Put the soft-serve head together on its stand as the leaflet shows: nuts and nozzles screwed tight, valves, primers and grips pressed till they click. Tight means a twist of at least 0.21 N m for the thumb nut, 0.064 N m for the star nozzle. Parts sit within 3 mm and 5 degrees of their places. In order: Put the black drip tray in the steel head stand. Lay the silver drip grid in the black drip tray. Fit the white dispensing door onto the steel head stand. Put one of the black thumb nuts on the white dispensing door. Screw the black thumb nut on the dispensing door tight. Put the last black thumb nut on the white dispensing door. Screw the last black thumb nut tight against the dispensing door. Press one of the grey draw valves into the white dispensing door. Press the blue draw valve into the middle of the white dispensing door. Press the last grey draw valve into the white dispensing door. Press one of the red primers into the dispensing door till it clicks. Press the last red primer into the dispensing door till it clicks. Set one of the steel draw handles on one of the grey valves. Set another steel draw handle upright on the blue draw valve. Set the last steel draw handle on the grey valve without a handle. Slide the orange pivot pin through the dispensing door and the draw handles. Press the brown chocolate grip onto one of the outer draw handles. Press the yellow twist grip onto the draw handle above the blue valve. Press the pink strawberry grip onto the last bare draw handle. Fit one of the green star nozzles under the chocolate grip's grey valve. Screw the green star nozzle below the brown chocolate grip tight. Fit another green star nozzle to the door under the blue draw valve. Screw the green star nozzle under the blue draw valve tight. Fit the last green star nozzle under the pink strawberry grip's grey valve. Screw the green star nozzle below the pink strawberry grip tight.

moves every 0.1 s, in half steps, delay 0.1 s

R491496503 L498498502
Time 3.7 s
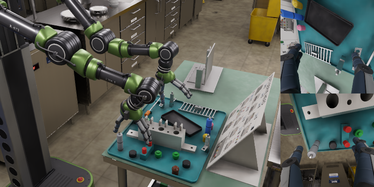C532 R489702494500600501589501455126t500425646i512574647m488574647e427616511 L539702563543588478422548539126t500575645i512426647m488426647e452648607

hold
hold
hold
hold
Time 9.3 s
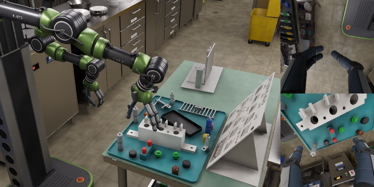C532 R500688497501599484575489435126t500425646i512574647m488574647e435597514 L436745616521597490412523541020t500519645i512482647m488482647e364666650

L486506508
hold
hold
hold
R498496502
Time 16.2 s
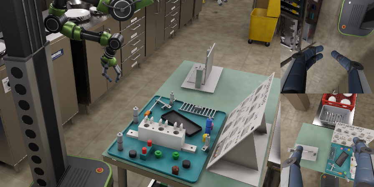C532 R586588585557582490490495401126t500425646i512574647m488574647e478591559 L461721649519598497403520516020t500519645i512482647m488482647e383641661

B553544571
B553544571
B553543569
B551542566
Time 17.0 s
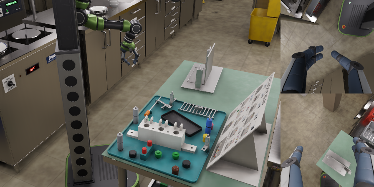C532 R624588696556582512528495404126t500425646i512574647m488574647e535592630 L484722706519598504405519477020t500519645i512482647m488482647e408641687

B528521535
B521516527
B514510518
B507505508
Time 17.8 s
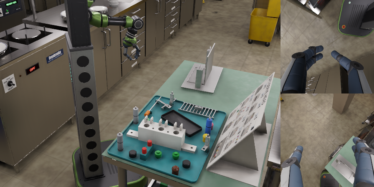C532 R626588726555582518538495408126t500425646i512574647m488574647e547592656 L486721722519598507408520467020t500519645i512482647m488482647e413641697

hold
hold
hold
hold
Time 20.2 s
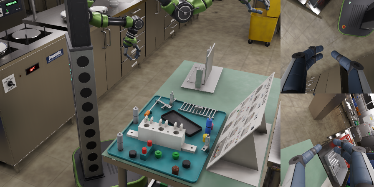C532 R659624651582556489543427446028t500478645i512522646m488522646e546615626 L486721722519598507408520467020t500519645i512482647m488482647e413641697

R492564375463482502500t500506498i500495499m500495499
R485568377463482503500t500495501i500502501m500502501
R483568379464480506500t500496501
R476568382466480510500
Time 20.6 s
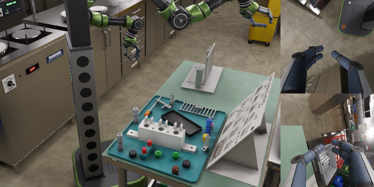C532 R658635630583554486548418468020t500482644i512519646m488519646e542622617 L486721722519598507408520467020t500519645i512482647m488482647e413641697

R472568383465480512500
R464568386467480514500
R457566389469480515500
R446566391471480517500
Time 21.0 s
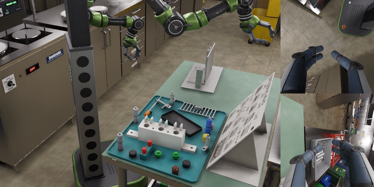C532 R654647610581557486556418491025t500478645i512520646m488520646e537627610 L486721722519598507408520467020t500519645i512482647m488482647e413641697

R438568393472480519500
R431570396474480522500
R426572401475480524500
R421572407477480526500
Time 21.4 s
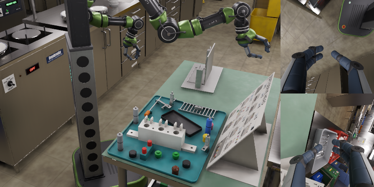C532 R644659592576564486565425512025t500478645i512520646m488520646e530632603 L486721722519598507408520467020t500519645i512482647m488482647e414641697

R417570410479480527500
R412568413481480529500
R410562415483480529500
R407560418484480532500
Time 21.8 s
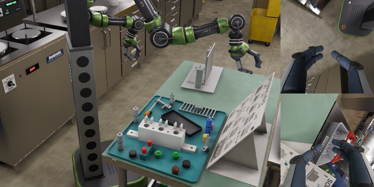C532 R630672576567573487573439529025t500478645i512520646m488520646e522637599 L487721722519598507408520467020t500519645i512482647m488482647e414641697

R404560424488480532500
R399558431490480533500
R394556436492482533500
R387552441492482535500
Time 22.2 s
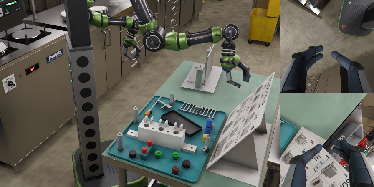C532 R613683563553584489579456542025t500478645i512520646m488520646e515640596 L487721722519598507408520467020t500519645i512482647m488482647e414641697

R380550444494482535500
R377546448498482536500
R376544453500484536500
R373540459502484537500
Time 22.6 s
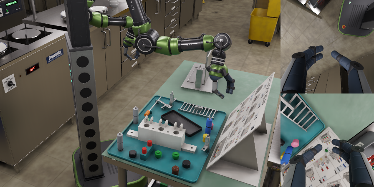C532 R593691553536593491581474552025t500478645i512521646m488520646e506643595 L486721722519598507408520467020t500519645i512482647m488482647e414641697

R371536463503484537500
R370534468505484538500
R371534473507486538500
R382536481508486534500
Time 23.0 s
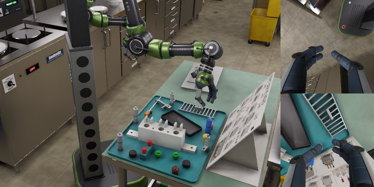C532 R571698547516599496579490560025t500478645i512521646m488521646e498645595 L487721722519598507408520467020t500519645i512482647m488482647e414641697

R397538488507490530500
R430546496505492519500
R464550500
R487538502
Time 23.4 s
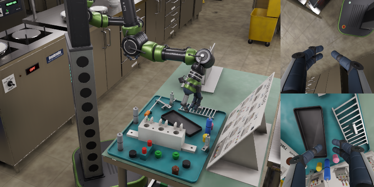C532 R554705544501600500576499564025t500478645i512521646m488520646e492647596 L486721722519598507408520467020t500519645i512482647m488482647e414641697

hold
hold
hold
hold
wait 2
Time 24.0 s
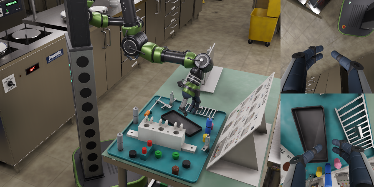C532 R554709545500600500576500565025t500478645i512521646m488521646e491647596 L486721722519598507408520467020t500519645i512482647m488482647e414641697

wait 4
R497500504
hold
hold
R500498502
hold
hold
hold
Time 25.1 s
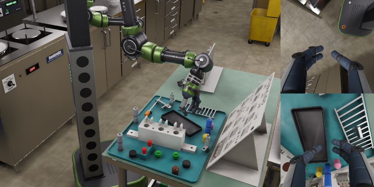C532 R554709545500600500576500565025t500478645i512521646m488521646e491647597 L486721722519598507408520467020t500519645i512482647m488482647e414641697

R494510501500502500500
R489524504
R489538506
R491542504500502500500
R493538503
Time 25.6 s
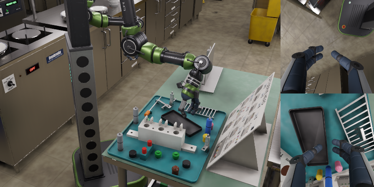C532 R553713545500600500577500564025t500478645i512521646m488521646e491647597 L486721722519598507408520467020t500519645i512482647m488482647e414641697

R496526501
R498514502
R498506502
hold
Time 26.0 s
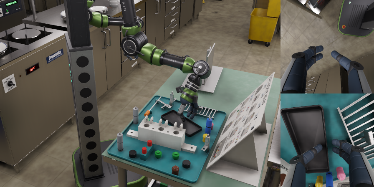C532 R552718546499600500577500563025t500478645i512521646m488521646e491647597 L486721722519598507408520467020t500519645i512482647m488482647e414641697

hold
Rt500504500i500496500m500496500
hold
Rt500504500i500496500m500496500
R498500500500500500500t500504500i500496500m500496500
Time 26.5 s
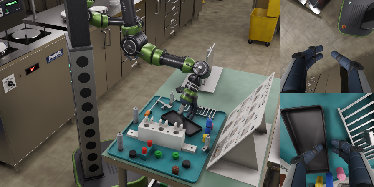C532 R552718546499600500577500563021t500480645i512518646m488518646e491647597 L486721722519598507408520467020t500519645i512482647m488482647e414641697

Rt500504500i500496500m500496500
Rt500504500i500496500m500496500
R500500502t500504500i500495500m500495500
Rt500504500i500495500m500495500
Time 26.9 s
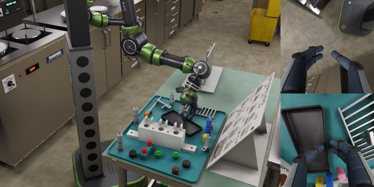C532 R552718546499600500577501563012t500485645i512514646m488514646e491647597 L486721722519598507408520467020t500519645i512482647m488482647e414641697

Rt500504500i500495500m500495500
Rt500504500i500495500m500495500
Rt500504500i500495500m500495500
Rt500504500i500496500m500496500
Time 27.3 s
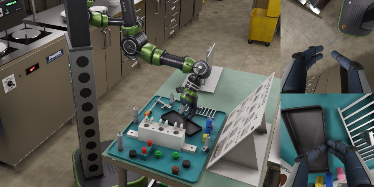C532 R552718546499600500577501563003t500489645i512508647m488508647e491647597 L486721722519598507408520467020t500519645i512482647m488482647e414641697

Rt500503498i500497498m500497498
Rt500511494i500491495m500491495
R498496500t500519489i500485492m500485492
R498488500t500520489i500485492m500485492
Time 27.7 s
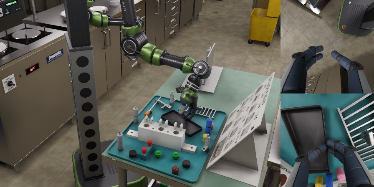C532 R552718546499600500577500563000t500491644i512506646m488506646e491647597 L486721722519598507408520467020t500519645i512482647m488482647e414641697

R498472500t500519490
R498456500
R498454500i500485493
R498468502
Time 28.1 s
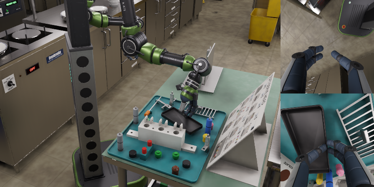C532 R552714546500600500577500563000t500492644i512506646m488506646e491647597 L487721722519598507408520467020t500519645i512482647m488482647e414641697

hold
hold
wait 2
R498498500
hold
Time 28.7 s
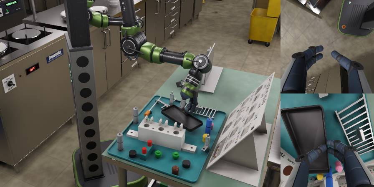C532 R552711546499600500577500563000t500492644i512506646m488506646e490647597 L486721722519598507408520467020t500519645i512482647m488482647e414641697

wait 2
R499476504
R498450510498498500500
R500420522497490495500
R501404539493480493500
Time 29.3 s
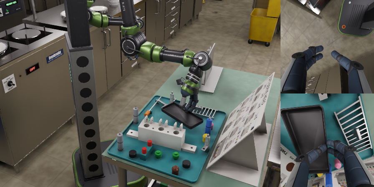C532 R553706547500600500577500564000t500492644i512506646m488506646e490647597 L487721722519598507408520467020t500519645i512482647m488482647e414641697

R504400560490470488500
R503408576487462483500
R503422586487458481500
R502436590487456481500
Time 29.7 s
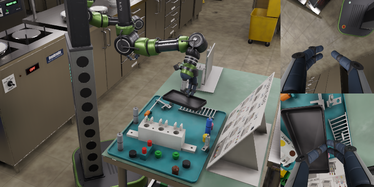C532 R554690557508600494564499577000t500492644i512506646m488506646e482648602 L486721722518598507408520467020t500519645i512482647m488482647e414641698

R502448592489456482500
R501456594489456484500
R505462596492454488500
R507466599495452495500
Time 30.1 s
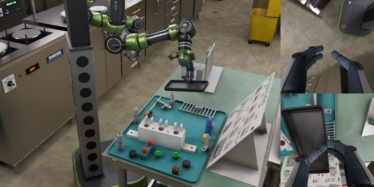C532 R554681572520598491542500591000t500492644i512506646m488506646e469647605 L486721722519598507408520467020t500519645i512482647m488482647e414641698

R507470597498452500500
R507472597498450500500
R507476597498450500500
R505480596498450500500
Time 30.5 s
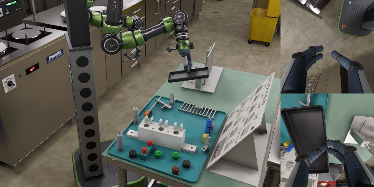C532 R556676589523597494515502599000t500492644i512506646m488506646e463646602 L486721722519598507408520467020t500519645i512482647m488482647e414641698

R505484596498450502500
R503486596498450502500
R503488598498450500500
R504490600498452500500
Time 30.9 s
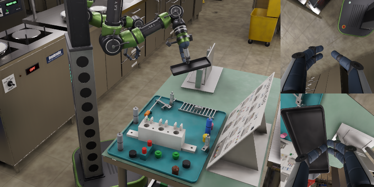C532 R557673606524597499485505599000t500492644i512506646m488506646e463646598 L486721722519598507408520467020t500519645i512482647m488482647e414641698

R508494601498452500500
R513496600498450500500
R515500600498450500500
R515506600496450499500
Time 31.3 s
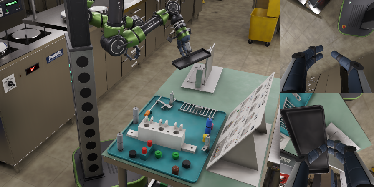C532 R558672623523597504458507590000t500492644i512506646m488506646e466647596 L486721722519598507408520467020t500519645i512482647m488482647e414641697

R517514600496452501500
R521520599493452505500
R523528596492454511500
R526538592489454514500
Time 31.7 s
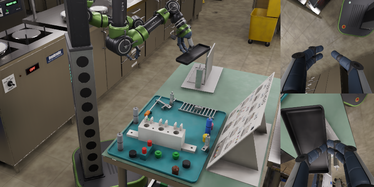C532 R561675640520598506434509574000t500492644i512506646m488506646e472647598 L486721722519598507408520467020t500519645i512482647m488482647e414641697

R528552584489456516500
R529566576487456518500
R534584561487456518500
R540598548487458518500
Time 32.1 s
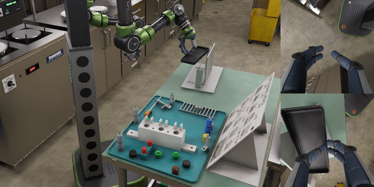C532 R566685655508600502416506554000t500492644i512506646m488506646e482648606 L486721723519598507408520467020t500519645i512482647m488482647e414641698

R541608532492470513500t500517491i500484492m500485493
R538606517497482508500
R530594503
R523574496
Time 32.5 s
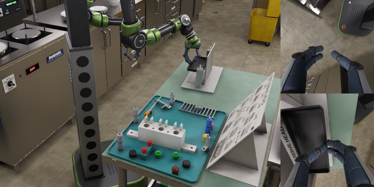C532 R573703661500600498408501538000t500491644i512506646m488506646e490647612 L487721723519598507408520467020t500519645i512482647m488482647e414641698

R513546494500500498500
hold
hold
hold
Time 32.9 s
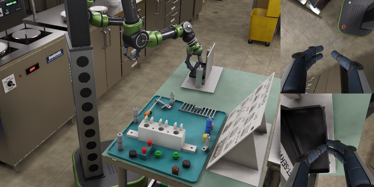C532 R575711660500600498407501538000t500491644i512506646m488506646e492646614 L486721722519598507408520467020t500519645i512482647m488482647e414641697

hold
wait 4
R498500498
R498506500
R498510500500500498500
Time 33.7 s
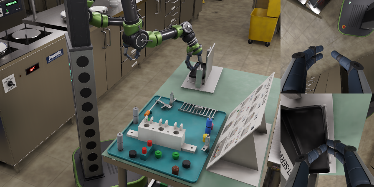C532 R575711660501600498407502538000t500491644i512506646m488506646e492646614 L486721723519598507408520467020t500519645i512482647m488482647e414641697

R498512500
R498512500
R498512500
R498512500
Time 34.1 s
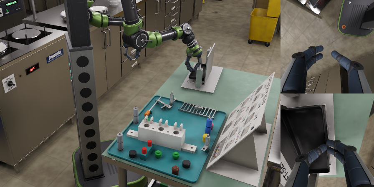C532 R575713660501600498407502538000t500491644i512506646m488506646e492646614 L486721723519598507408520467020t500519645i512482647m488482647e414641697

R498512500
R498512500
R500512500
R498512500
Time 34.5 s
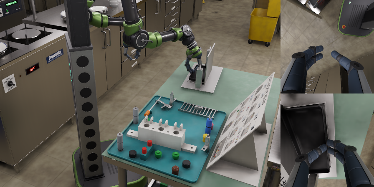C532 R576715660501600498407502538000t500491644i512506646m488506646e492646614 L486721723519598507408520467020t500519645i512482647m488482647e414641697

R496514499
R498498500
hold
hold
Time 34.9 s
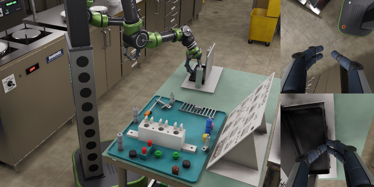C532 R575716661502600498407502538000t500492644i512506646m488506646e492646614 L486721722519598507408520467020t500519645i512482647m488482647e414641698

hold
R498498498
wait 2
R498500498
hold
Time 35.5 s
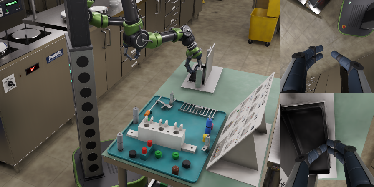C532 R576716661501600498407502538000t500492644i512506646m488506646e492646614 L486721723519598507408520467020t500519645i512482647m488482647e414641697

R498500500
R497500504
R499502506
R499502508
R499502506
R499504504
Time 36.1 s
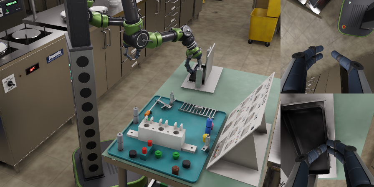C532 R576716661502600498407502538000t500492644i512506646m488506646e493646615 L486721722519598507408520467020t500519645i512482647m488482647e414641697

R498504500
R497504493
hold
hold
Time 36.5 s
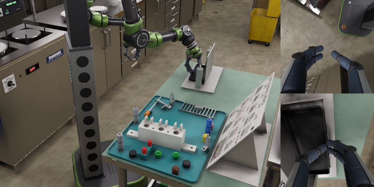C532 R576716662502600498408502538000t500492644i512506646m488506646e493646615 L486721722519598507408520467020t500519645i512482647m488482647e414641697

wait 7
R496500497
hold
hold
hold
R497500495498500500500
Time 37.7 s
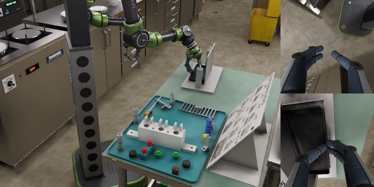C532 R576716661502600498407502538000t500492644i512506646m488506646e493646615 L486721723519598507408520467020t500519645i512482647m488482647e414641697

R495498493494498499500
R494494491492498501500
R493498493
R497502495
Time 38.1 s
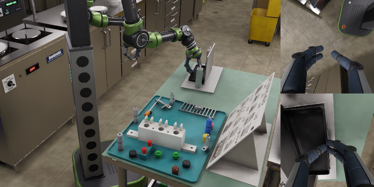C532 R575716660501600495407503537000t500492644i512506646m488506646e492646615 L486721723519598507408520467020t500519645i512482647m488482647e414641697

R498508498498500500500
R498512500
R498498500t500516492i500483491m500484492
hold
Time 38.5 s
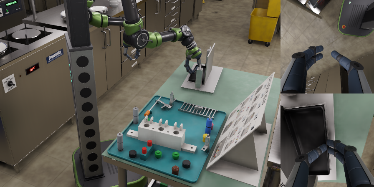C532 R575716660502600494407504537000t500492644i512506646m488506646e493646615 L486721722519598507408520467020t500519645i512482647m488482647e414641697

hold
hold
hold
hold
R499498496
